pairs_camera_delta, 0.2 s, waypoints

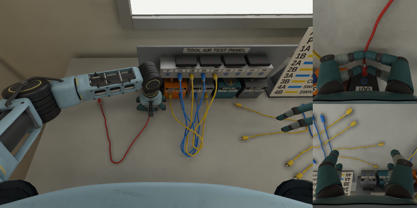R 449 57 459, 0 51 86, -100 0 0, 112, tips 19 -66 131, 19 66 131, -19 66 131, -19 -66 131. L -20 17 672, 0 48 88, -100 2 -1, 0, tips 19 7 107, 19 -7 107, -19 -12 107, -19 11 107. Base. Head 0 60. Camera 616, 0 -50 -86

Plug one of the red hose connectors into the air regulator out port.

R: position x=+0 y=+0 z=+0 thumb thumb_x=+0 thumb_y=+0 thumb_z=+0 index index_x=+0 index_y=+0 index_z=+0 middle middle_x=+0 middle_y=+0 middle_z=+0 ring ring_x=+0 ring_y=+0 ring_z=+0 | L: position x=-2 y=-6 z=+3 thumb thumb_x=+0 thumb_y=-7 thumb_z=-5 index index_x=+0 index_y=+12 index_z=-10 middle middle_x=+0 middle_y=+13 middle_z=-9 ring ring_x=+0 ring_y=-12 ring_z=-9
